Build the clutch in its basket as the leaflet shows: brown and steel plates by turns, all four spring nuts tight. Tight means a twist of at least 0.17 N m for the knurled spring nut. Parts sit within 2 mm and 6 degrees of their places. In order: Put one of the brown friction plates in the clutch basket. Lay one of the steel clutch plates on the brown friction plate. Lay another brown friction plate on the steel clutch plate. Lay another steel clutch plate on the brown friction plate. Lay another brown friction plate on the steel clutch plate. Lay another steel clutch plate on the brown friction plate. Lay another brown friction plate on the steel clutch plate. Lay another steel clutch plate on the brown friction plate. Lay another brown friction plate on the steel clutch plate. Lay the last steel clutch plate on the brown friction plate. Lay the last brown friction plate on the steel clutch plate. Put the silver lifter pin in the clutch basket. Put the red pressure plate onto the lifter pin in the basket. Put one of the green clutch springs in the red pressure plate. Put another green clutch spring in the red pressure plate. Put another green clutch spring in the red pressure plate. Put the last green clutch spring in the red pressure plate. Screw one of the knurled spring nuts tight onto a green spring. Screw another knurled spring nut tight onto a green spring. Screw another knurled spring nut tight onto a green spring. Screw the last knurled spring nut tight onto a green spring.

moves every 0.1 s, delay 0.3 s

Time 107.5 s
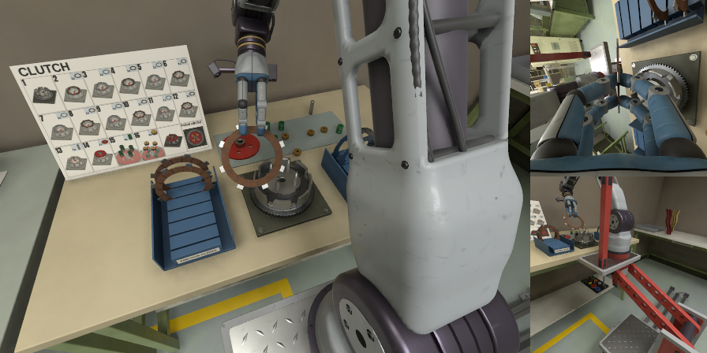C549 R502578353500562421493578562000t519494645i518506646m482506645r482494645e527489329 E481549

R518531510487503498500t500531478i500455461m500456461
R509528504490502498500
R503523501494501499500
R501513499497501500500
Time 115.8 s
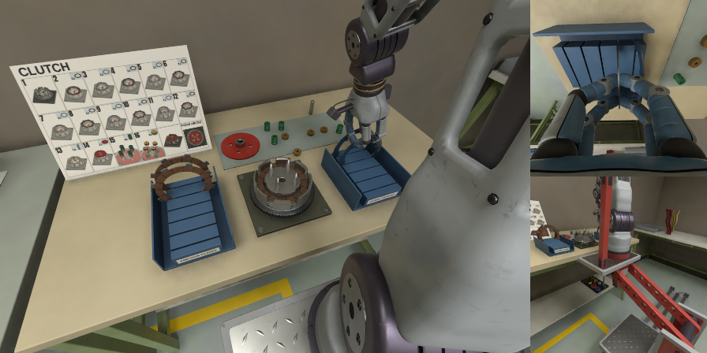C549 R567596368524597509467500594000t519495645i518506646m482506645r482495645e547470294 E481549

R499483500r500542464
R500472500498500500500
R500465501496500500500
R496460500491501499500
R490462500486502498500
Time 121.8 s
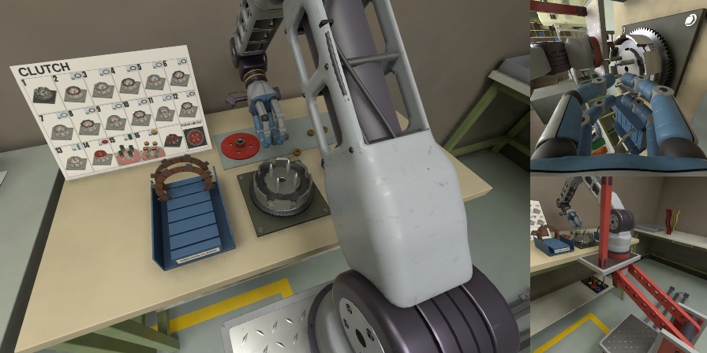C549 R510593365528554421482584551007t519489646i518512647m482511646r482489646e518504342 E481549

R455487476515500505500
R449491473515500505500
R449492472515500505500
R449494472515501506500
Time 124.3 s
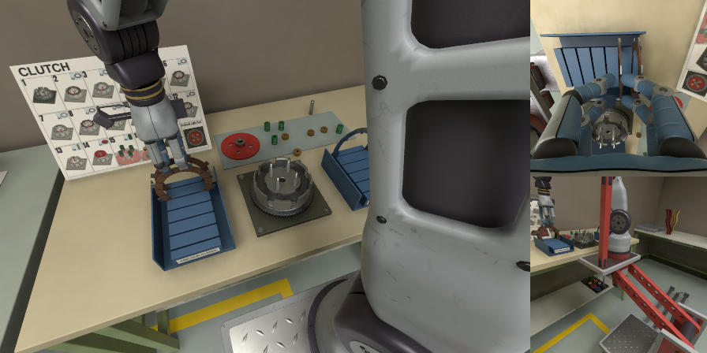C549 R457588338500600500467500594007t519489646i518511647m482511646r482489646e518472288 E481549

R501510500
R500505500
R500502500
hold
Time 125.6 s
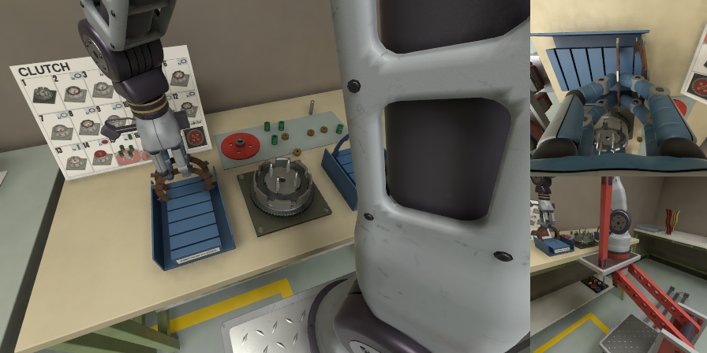C549 R457593338501600500467500594001t519491647i518508647m482508647r482491647e515473290 E481549

Ri500456463m500457464r500544463
R500495500
R500487500
R500476500
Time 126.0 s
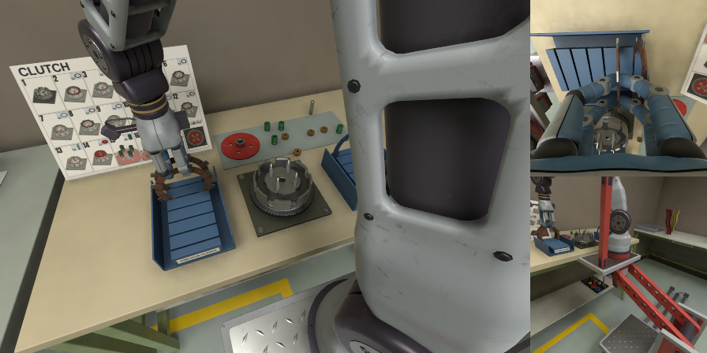C549 R457594338501600500467500594000t519494645i518506645m482506645r482494645e515473290 E481549

R500465501498501500500
R501459502493502499500
R505460504487503498500
R514469507483504498500
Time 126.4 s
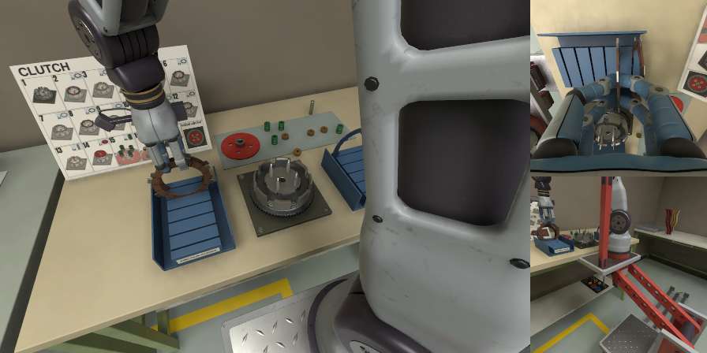C549 R457585338500600499467501594000t519494645i518506645m482506645r482494645e518472287 E481549

R524482511481505498500
R532494514481506497500
R535500516480506497500
R537501515480505497500
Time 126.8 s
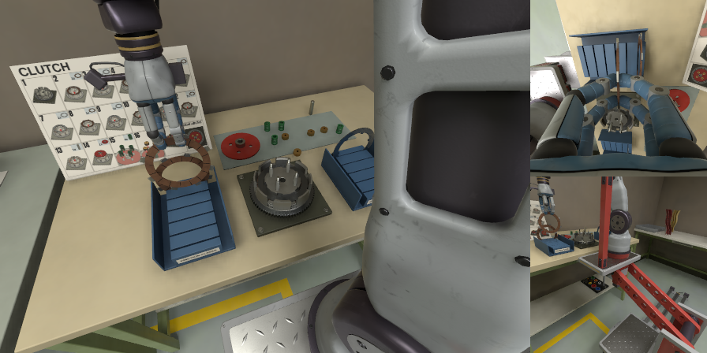C549 R461572339502598482472518594000t519494645i518506645m482506645r482494645e520471289 E481549

R536501515480505497500
R536502515480505497500
R537505516480505497500
R540510516480505497500
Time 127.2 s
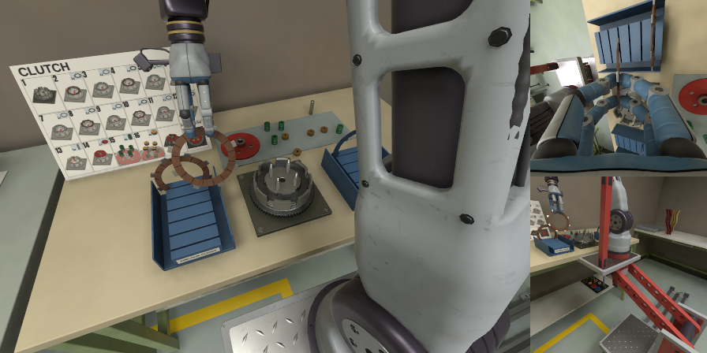C549 R475572344503590456480544587000t519494645i518506645m482506645r482494645e521475300 E481549

R543514517481505497500
R545517519481506497500
R545519518480505496500
R544520516480505497500
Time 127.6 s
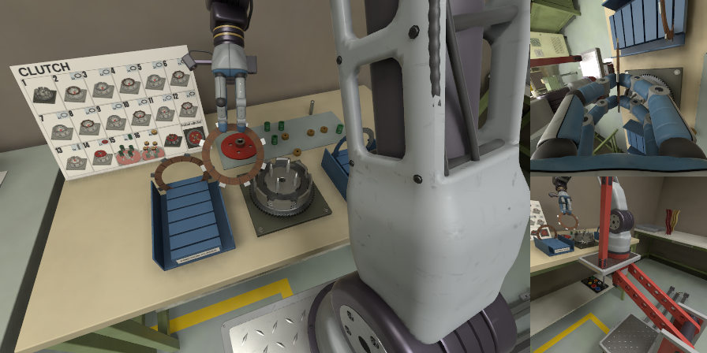C549 R493574351502572430489569571000t519494645i518506645m482506645r482494645e523483319 E481549

R542522514481505497500
R535524512483505497500
R524530510485504497500
R513530506488502498500
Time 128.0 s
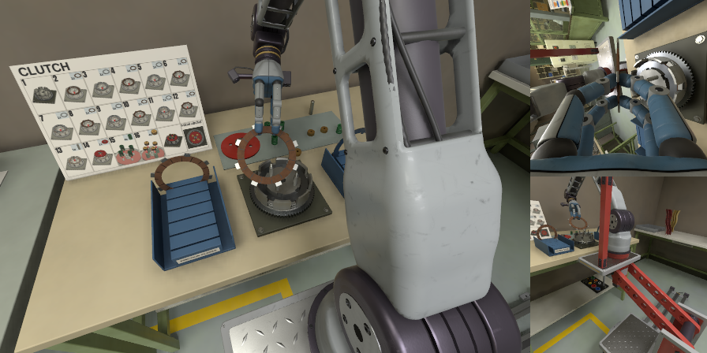C549 R510582358498550414497586550000t519494645i518506645m482506645r482494645e529495337 E481549

R505526503492501499500
R501518500495501499500
R500509499
R500503500
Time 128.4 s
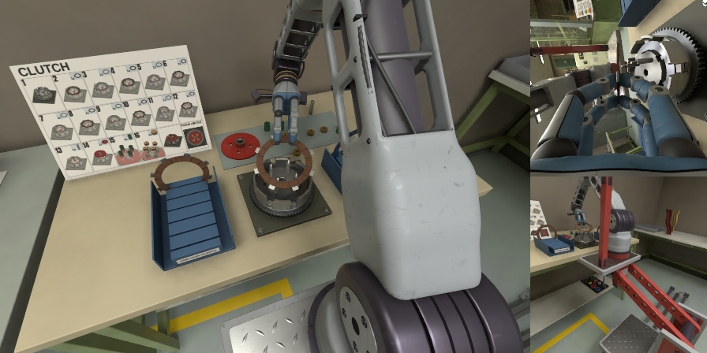C549 R517591360496536407501593536000t519494645i518506645m482506645r482494645e531506347 E481549

R500500500
R500501500
hold
hold
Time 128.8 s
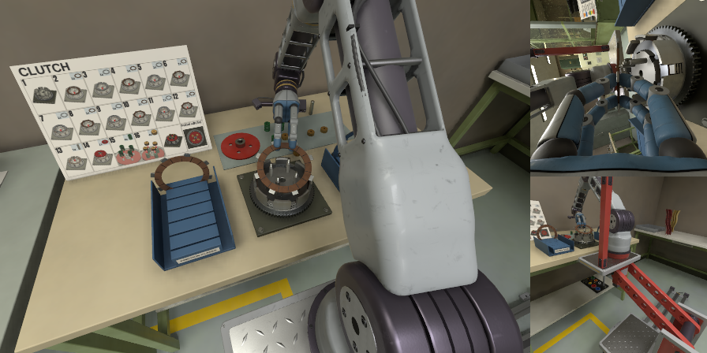C549 R517595360495533406502594533000t519494645i518506645m482506645r482494645e531510350 E481549

hold
R500504500
R500508500
R500513501500500501500
R500515501
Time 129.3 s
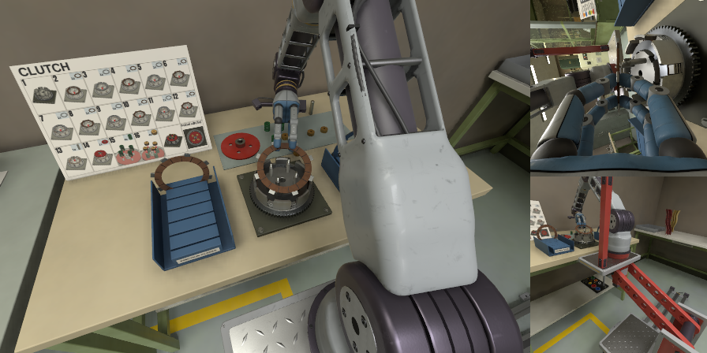C549 R517595360495533406502594533000t519494645i518506645m482506645r482494645e531511351 E481549

R500514500
R500509500t500525484i500464475m500466476r500536474
R500505500t500509496i500486494m500487494r500514494
Rt500499500i500499500m500499500r500500501
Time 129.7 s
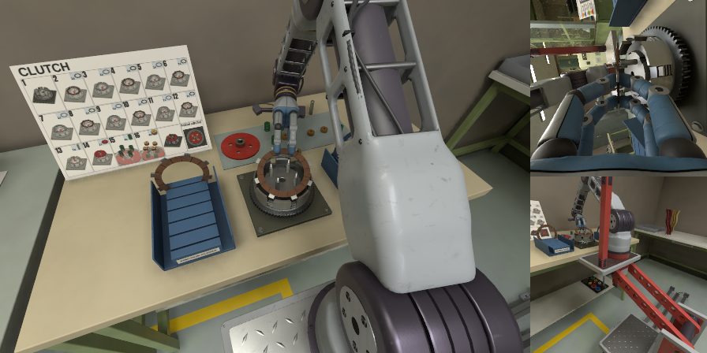C549 R517601360495533406501594533000t519494645i518506645m482506645r482494645e531514353 E481549

Ri500501500m500501500r500499500
Rt500500499
Rt500500499i500500499m500500499r500500499
hold
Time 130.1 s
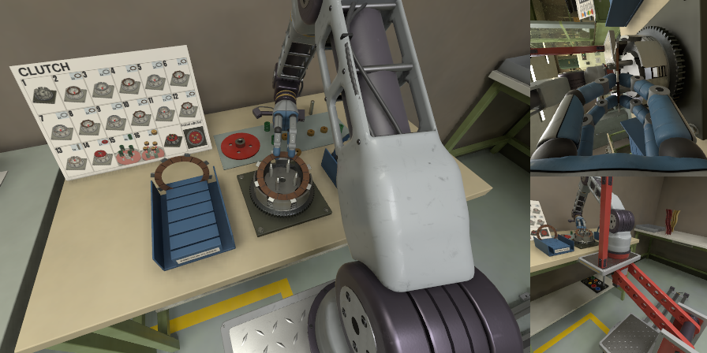C549 R517602360495533406501594533001t519491646i518508647m482508646r482491647e531515353 E481549

hold
Rr500501499
hold
Rt500501500m500498499
Ri500499499r500501499
R500499502501500500500
R500498505503500500500
R501495510505500500500t500501499m500498499
R501494514506500499500
R501490515507500499500i500498500m500498499
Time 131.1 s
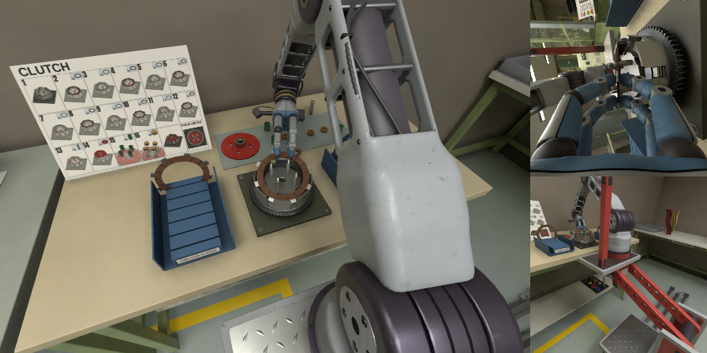C549 R517602361495534406501594534002t519491645i518508646m482508645r482491645e531514353 E481549

R501486513509498499500t500501500i500499500m500499500
R500478509512496499500t500500501i500502501m500502501r500499501
R498471505515494499500t500498501i500503501m500503501r500498501
R501468501517493499500t500498501i500504501m500504501
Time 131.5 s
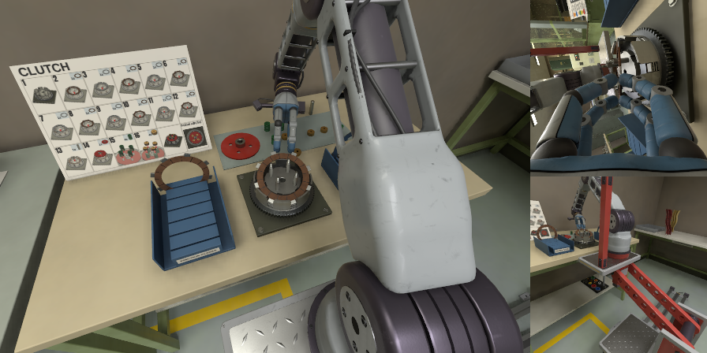C549 R517599366495542409502591542000t519492645i518507645m482507645r482492645e532511351 E481549

R507471500518492499500t500497501m500503501r500498501
R519477501519492499500
R533484503519492498500
R544490505519492498500
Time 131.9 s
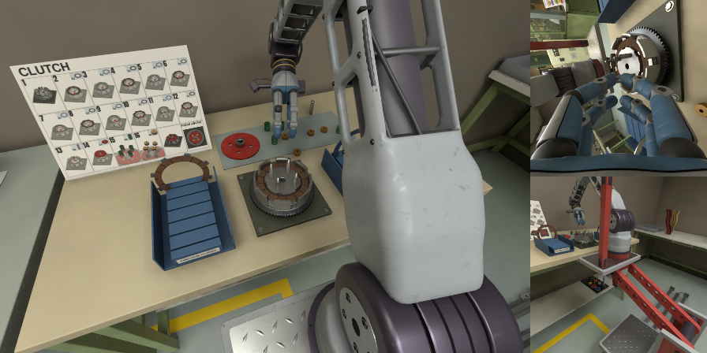C549 R518590368502558418499582558003t519490646i518510646m482509646r482490646e531501342 E481549

R549493506518492498500
R552493506518492499500
R553494506519492498500
R553495506519491498500
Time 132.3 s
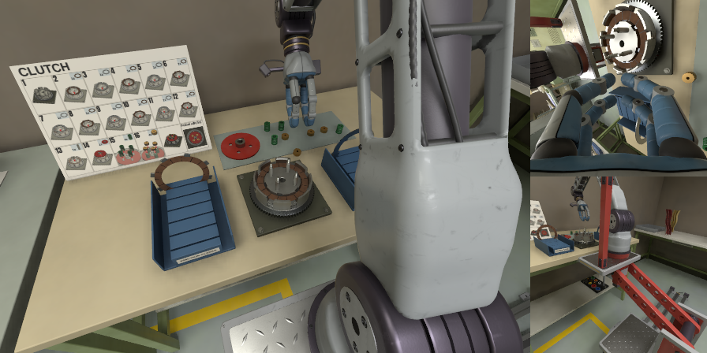C549 R532583370512579440492561579007t519489646i518511647m482511646r482489647e537485326 E481549

R550497506519491498500
R542502505519492498500
R530507503519492498500
R517513501519492498500
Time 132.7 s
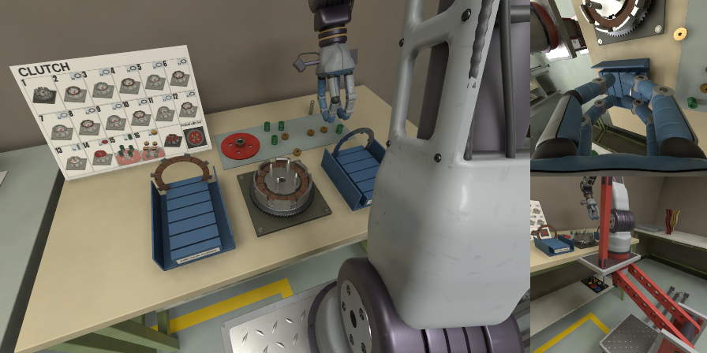C549 R553581374519591463483540590007t519489646i518511647m482511646r482489647e545477313 E481549

R507517499519492498500
R501517497517493498500
R499513497513494499500
R499508498508496500500
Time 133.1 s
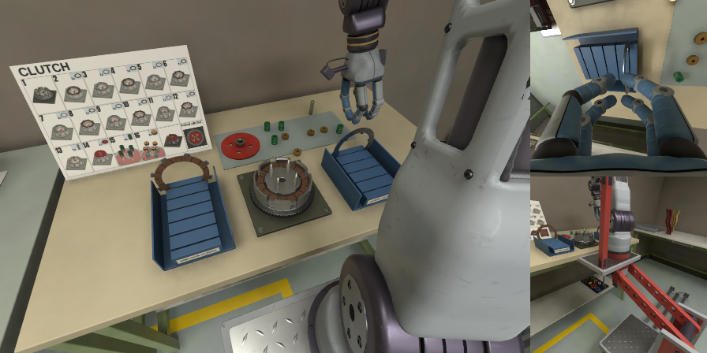C549 R565585376523597490474516595007t519489646i518511647m482511646r482489647e547472301 E481549

R499504500504498500500
hold
hold
hold
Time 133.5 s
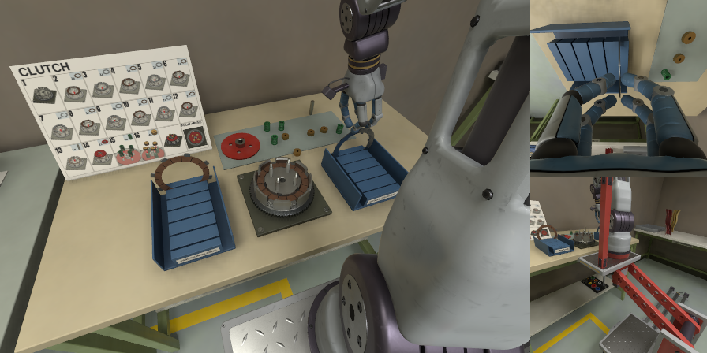C549 R564590375524597508467501594007t519489646i518511647m482511646r482489647e546470296 E481549

hold
R500503500
R500506500
R500511500501500500500
R500513500
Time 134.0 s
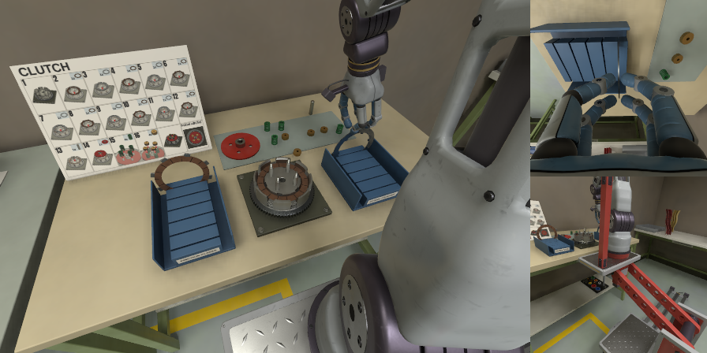C549 R564590375524597508467500594007t519489646i518511647m482511646r482489647e546470296 E481549

R500513500
R500510500
R500506500
hold
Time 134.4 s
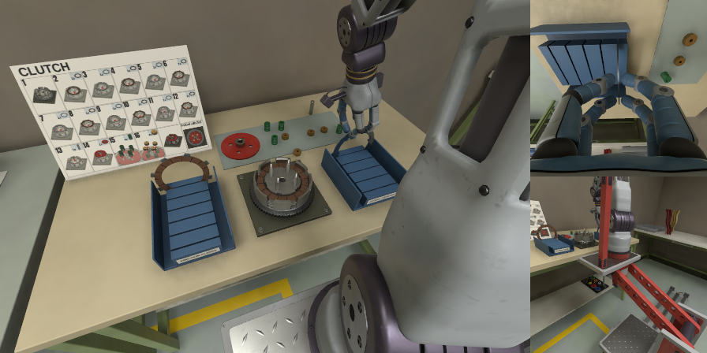C549 R564595375524597509467500594007t519489646i518511647m482511646r482489647e546471299 E481549

hold
Rt500501500i500498500m500499500r500502500
Rt500504500i500495500m500496500r500505500
hold
Rt500504500i500495500m500496500r500505500
Rt500504500i500498500m500498500r500501500
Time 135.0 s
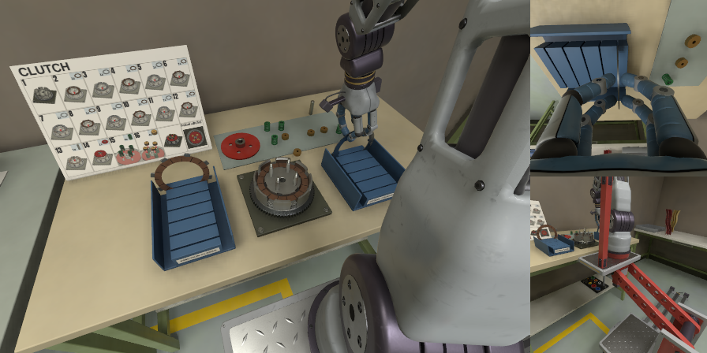C549 R564596375524597509467500594006t519489646i518511647m482511646r482490647e546472300 E481549

Rt500512494i500481490m500482491r500519490
Rt500524485i500464475m500465476r500536475
Rt500532475i500454459m500455461r500546459
Ri500455460m500456462r500544461
Rt500530478i500455461r500544462
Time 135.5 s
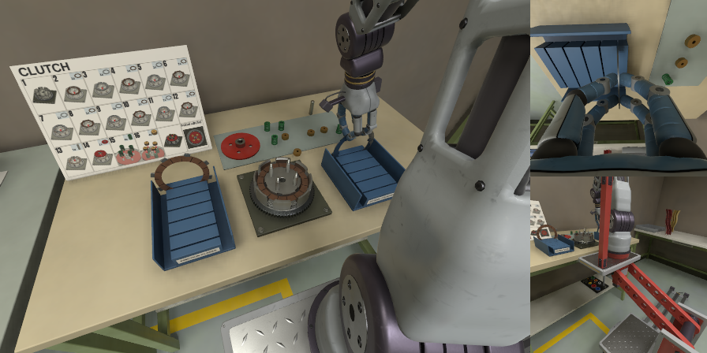C549 R564596375524597509467500594000t519493647i518507647m482507646r482493647e546472300 E481549

R500495500r500543463
R500488499m500457463
R500477500499501500500
R500468500497501500500
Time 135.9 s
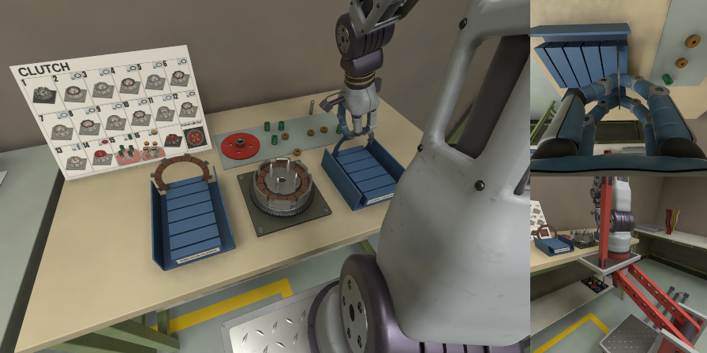C549 R564596375524597509467500594000t519495645i518506646m482506645r482495645e546472300 E481549

R498461501494501499500
R495460500489501498500
R488467499484502498500
R479479497481502498500
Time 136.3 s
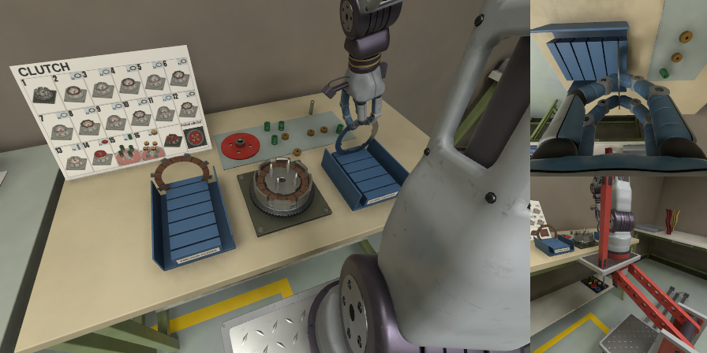C549 R564584375525597505468503595000t519495645i518506646m482506645r482495645e546470294 E481549

R472490495480503497500
R469495493480503497500
R468497492480503497500
R468497492480502497500
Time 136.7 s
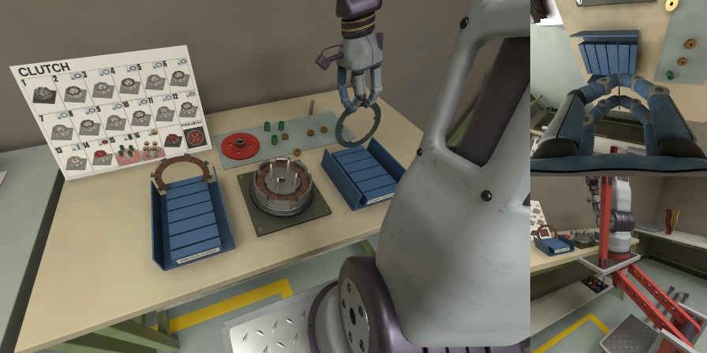C549 R558575374527595485470523593000t519495645i518506646m482506645r482495645e545471298 E481549

R468499493480502497500
R468501492480503498500
R466507491480503498500
R463513489480503497500
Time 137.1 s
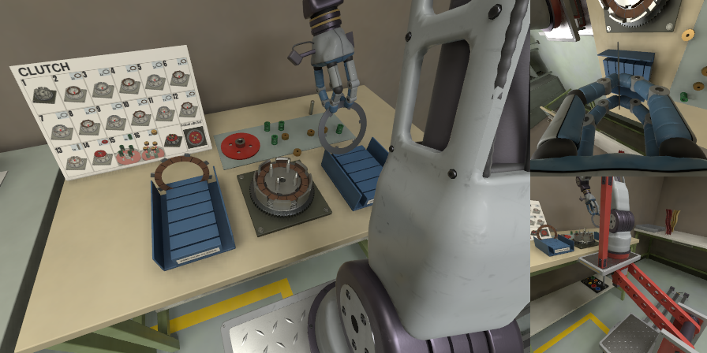C549 R544573369531585457475551582000t519495645i518506646m482506645r482495645e538477313 E481549

R461518488480503497500
R461520488480503497500
R462521488481503498500
R464522489481502498500
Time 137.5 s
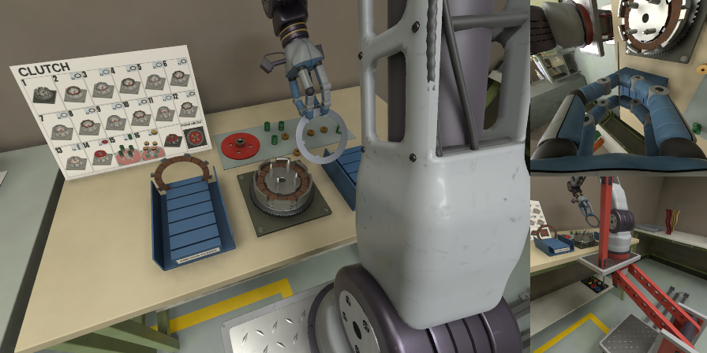C549 R529577364532568434481573566000t519495645i518506646m482506645r482495645e530487326 E481549

R471524491483502498500
R480529494485502498500
R489529497489502498500
R495525499492502499500
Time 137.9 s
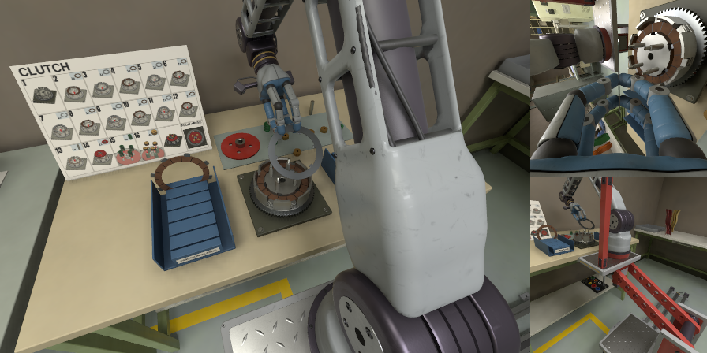C549 R515585359532548418485588546000t519495645i518506646m482506645r482495645e520499338 E481549

R499516500496501500500
R500508500
R500502500
hold
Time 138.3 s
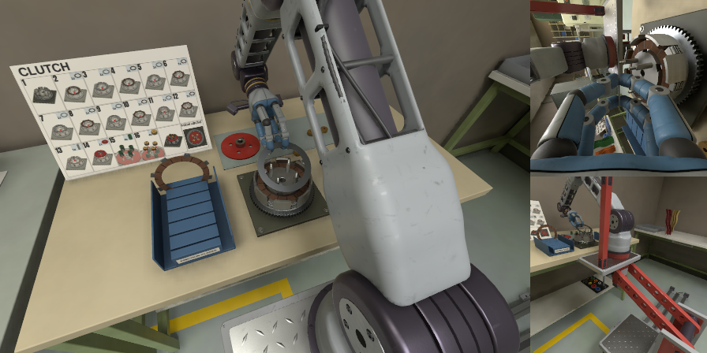C549 R512594358531537412488593535000t519495645i518506646m482506645r482495645e517509346 E481549

hold
R500500500
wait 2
R500504501
R500508501
R500512501499500499500
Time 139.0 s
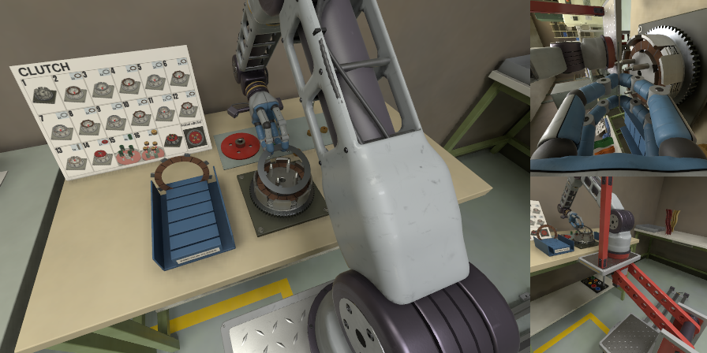C549 R512595358531537412488593535000t519495645i518506646m482506645r482495645e517510346 E481549

R500514500
R500513500
R500510500t499523486i500463473m500465475r500535475
Rt500508496i500485493m500486494r500514494
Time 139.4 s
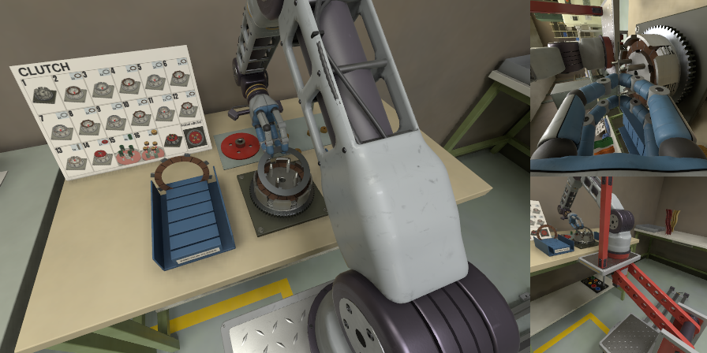C549 R512599359531536412488593534000t519495645i518506646m482506645r482495645e516513348 E481549

Rt500499500i500500501m500499500r500501500
Ri500501500m500501500r500499500
Rt500500499
Rt500500499i500500499m500500499r500500499
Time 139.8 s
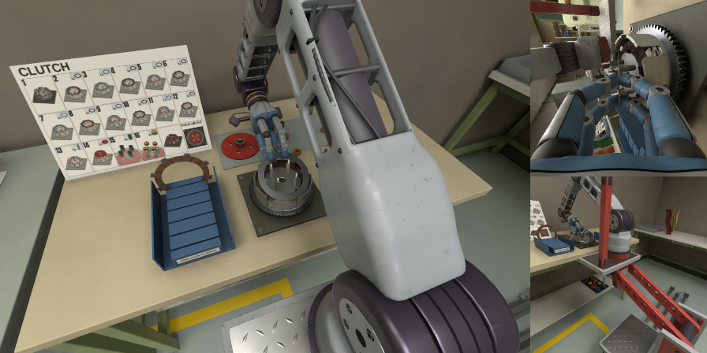C549 R512602359531536412488593534000t519494645i518506646m482507646r482494646e516514349 E481549

Rt500499499i500500499m500500499r500500499
Ri500500499
R499500501r500500499
R498497505503500501500
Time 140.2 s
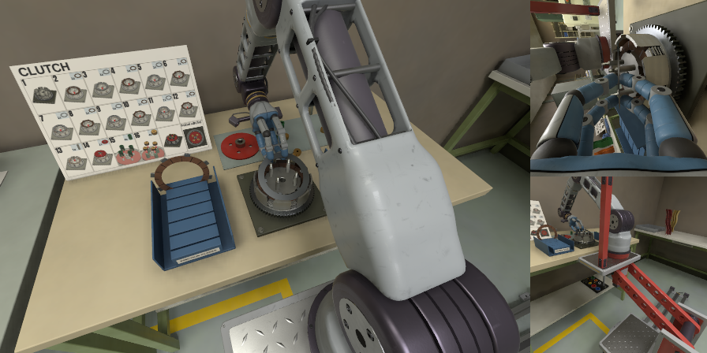C549 R512602359531536412488593534000t519492645i518509646m482509646r482493646e515514349 E481549

R496495511507500503500
R496492514507500503500t500501500
R495492515505500502500m500499499
R497494510503500501500t500500501i500501501m500499500r500498501
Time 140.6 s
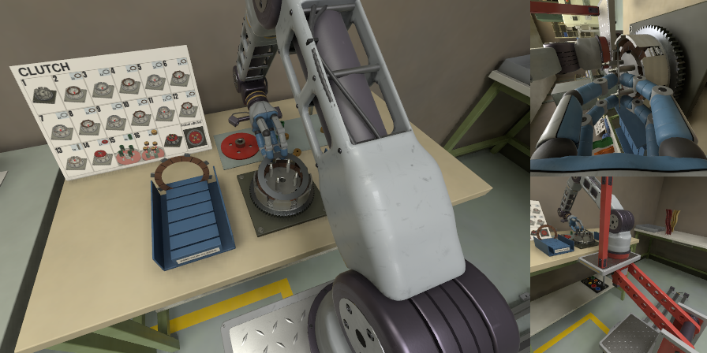C549 R512601360531539413488592537002t519492645i518509646m482509646r482492645e516513348 E481549

Rt500498501i500502501m500501501r500497501
Rt500497501m500502501r500497501
R500500500t500497501m500502501
Ri500501500r500498501
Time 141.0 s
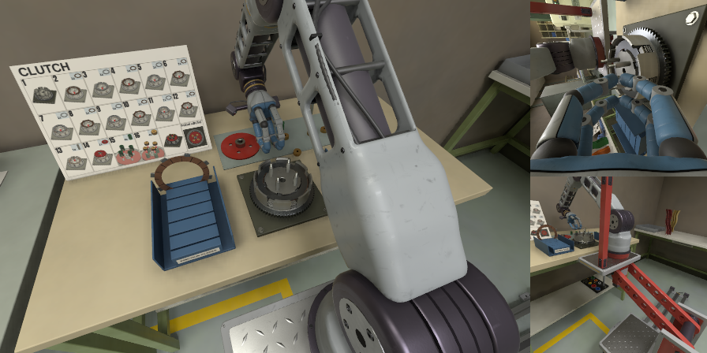C549 R510599365530545416485589543001t519492645i518510646m482509645r482492645e516512348 E481549

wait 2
R500492500503500501500m500501500
R500483500507500502500
R500473499513500504500
R498469499516500505500
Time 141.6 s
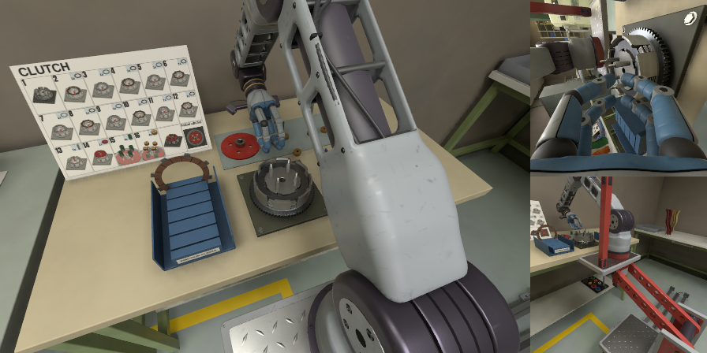C549 R510599365530546416485589543006t519489646i518511647m482511646r482489647e516512348 E481549

R489469495518500506500
R478476492517500506500
R465483486516500506500
R455488483515500506500
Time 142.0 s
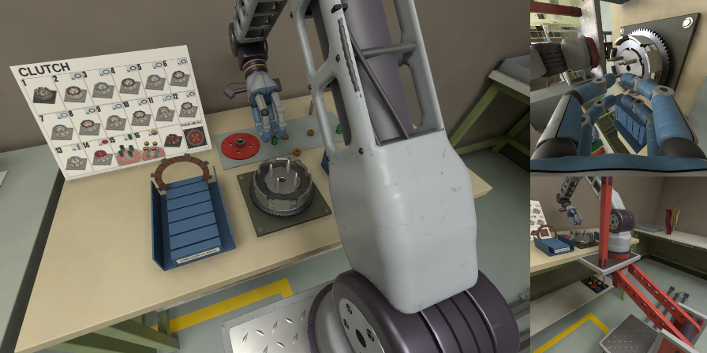C549 R508587365526564428479577561006t519489646i518511647m482511646r482489647e520496335 E481549

R447490480515500505500
R445492481515500505500
R445492481515500505500
R445493481515501506500
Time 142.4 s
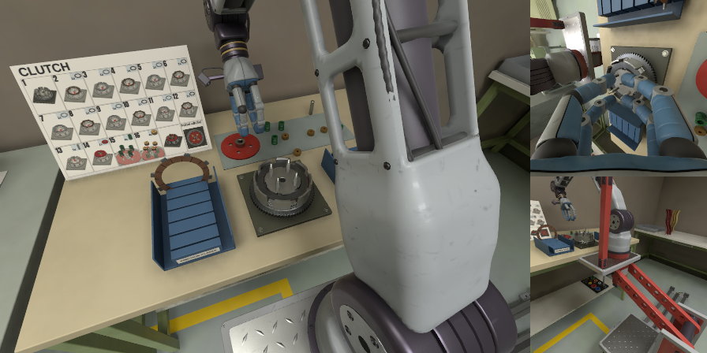C549 R491582359520580444473560576006t519489646i518511647m482511646r482489647e517486320 E481549

R446493481515501506500
R448495481514500506500
R457499483515500506500
R468505486516500506500
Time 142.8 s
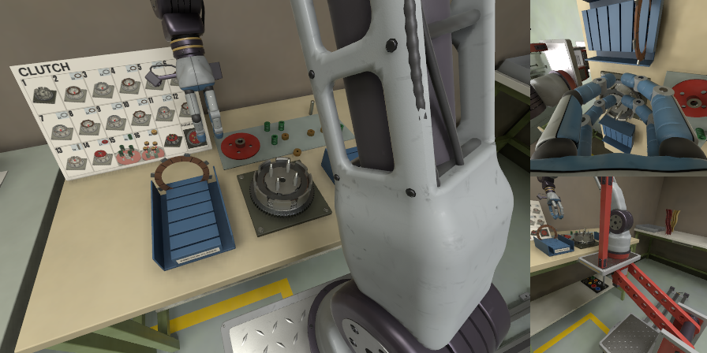C549 R472580352515590460470543585006t519489646i518511647m482511646r482489647e513482311 E481549

R483512492518500507500
R493517495518500507500
R500516497515500506500
R500512498511500504500
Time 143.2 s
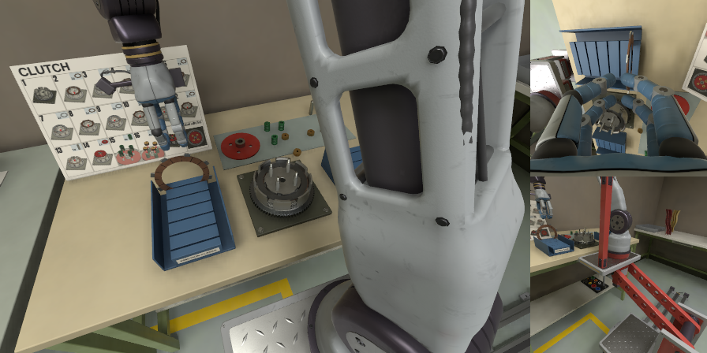C549 R455582346507598483467518593006t519489646i518511647m482511646r482489647e511477298 E481549

R500507499506500502500
R500503499503500501500
R500501500
R500500500
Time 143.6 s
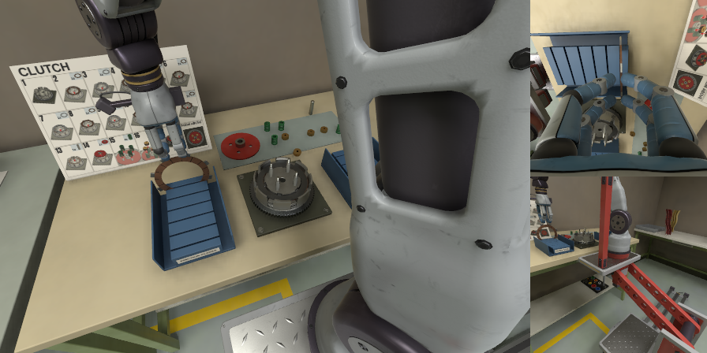C549 R455587346501600499467501594006t519489646i518511647m482511646r482489647e514474293 E481549

R499500500
hold
hold
hold
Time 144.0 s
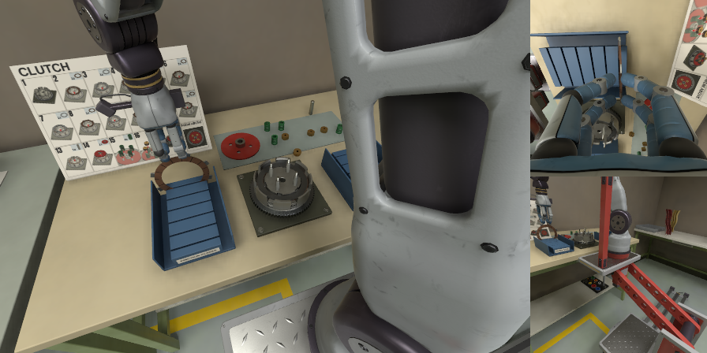C549 R455587346500600500467500594006t519489646i518511647m482511646r482489647e514474292 E481549

R500503501
R500506501
R499511501
R499513500500500501500
R499513500
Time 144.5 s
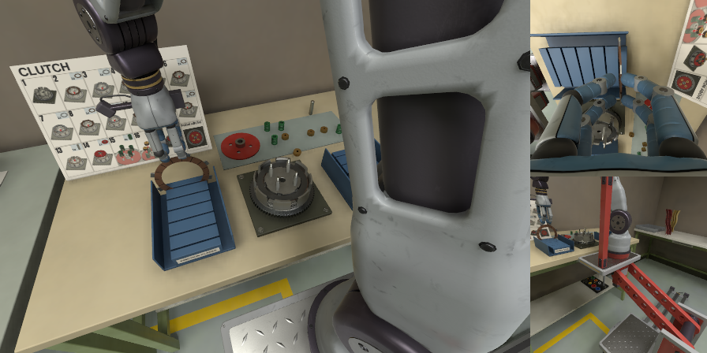C549 R455588346500600500467500594006t519489646i518511647m482511646r482489647e514474293 E481549

R500510500
hold
R500502500
hold
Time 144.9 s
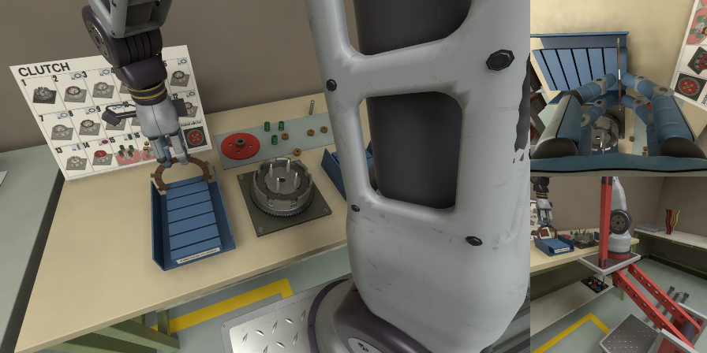C549 R454593346499600500467500594006t519489646i518511647m482511646r482489647e512475294 E481549

Rt500502500i500497500m500497500r500504500
Rt500504500i500495500m500496500r500505500
Rm500496500r500506500
Rt500504501i500495500m500496501r500505500
Rt500505497i500490495m500491496r500510495
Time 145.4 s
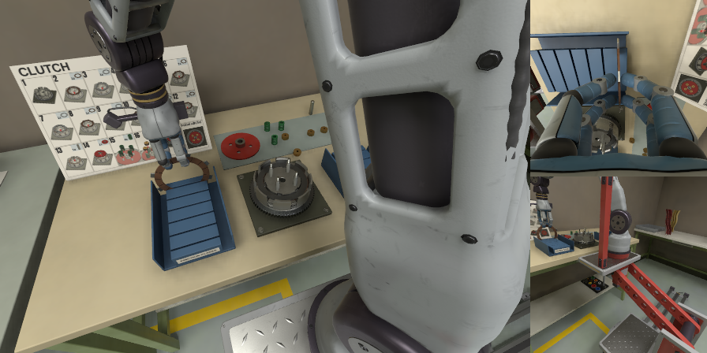C549 R454594346499600500467500594003t519491646i518509647m482510646r482491647e512476295 E481549

Rt500519489i500471482m500472483r500529482
Rt500530479i500457466m500458466r500542465
Rt500532476i500455461m500456462r500545460
Ri500456462r500545461
R500498500t500531477r500544462
